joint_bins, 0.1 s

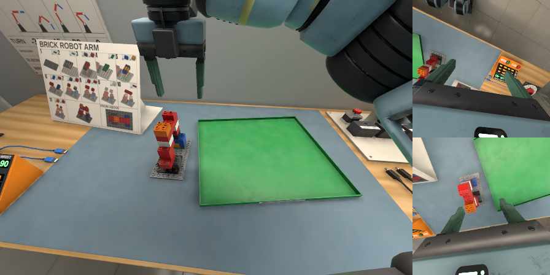R joints 149 2 -81 66 107 -107 -101, 534 25 225, 1 0 -100, -19 -98 -1, 79. L joints 49 136 20 110 -35 100 -151, 333 350 319, 0 0 -100, 0 100 0, 110. Torso joints 249. Base. Head -5 45. Camera 242 -8 369, 70 -6 -71, -9 -100 0

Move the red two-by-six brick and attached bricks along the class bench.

128 131 129 131 128 127 128 184 128 128 128 128 128 128 128 255 128 128 128 128 128 128
